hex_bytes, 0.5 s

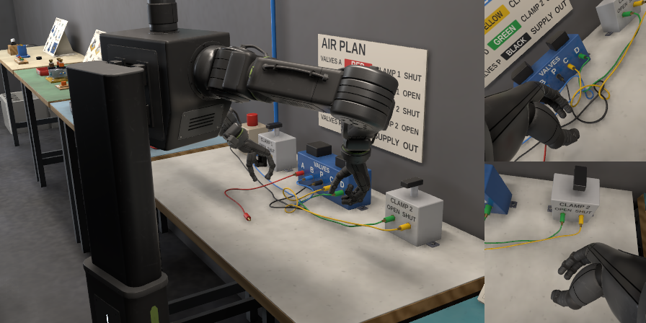R 201 538 1333, -61 75 27, 78 62 5, 24, tips 13 21 105, 20 58 106, 6 58 105, -8 34 56, -18 33 50. L 27 601 1651, 5 99 -10, -95 2 -30, 25, tips 13 -21 104, 19 -58 105, 5 -58 105, -9 -34 56, -18 -33 50. Base. Camera 688, -1 32 95, 100 5 0

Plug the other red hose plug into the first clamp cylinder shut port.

7BA7D77F87F98087F7B2380080080080080080080080080080080080080080080083A8347E680A7FA801B158008008008008008008008008008008008008008008003F26B57FC
